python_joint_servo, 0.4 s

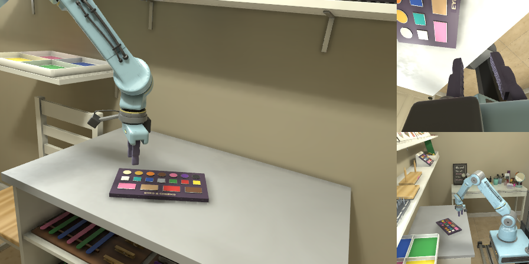R joints 26 37 -19 108 6 45 -27, 440 -310 144, 0 0 -100, -64 -77 0, 36. Torso joints 530. Camera -145 -758 478, 86 39 -34, 45 -89 10
arm.servo_j([0.446, 0.637, -0.326, 1.879, 0.097, 0.786, -0.467])
arm.gripper.move(0.036)
torso.move(0.530)

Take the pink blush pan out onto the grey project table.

arm.servo_j([0.333, 0.788, -0.328, 1.861, 0.273, 0.653, -0.205])
